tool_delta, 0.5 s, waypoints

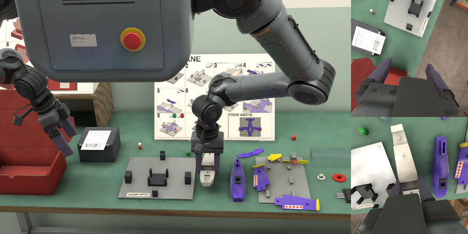R 53 893 1211, 0 100 0, 99 0 -13, 43. L -349 755 1181, 34 94 3, 8 0 -100, 94. Base. Camera 1737, -3 50 86, 100 5 0

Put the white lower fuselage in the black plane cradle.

R490436457500500500484 L500500500501500499500 B500500500
